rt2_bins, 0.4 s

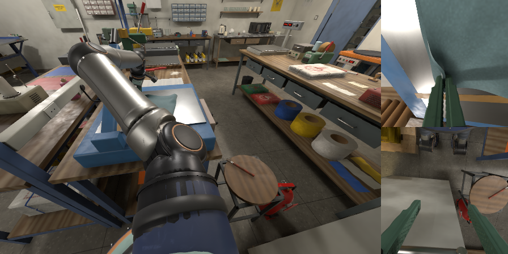R 346 27 1165, 0 0 -100, 0 100 0, 80. L -123 804 990, -22 36 -91, -21 -93 -32, 3. Camera 54 82 1351, 13 73 -67, 99 -17 0

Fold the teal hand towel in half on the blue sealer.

0 128 128 128 128 128 128 0 128 130 128 128 128 128 255
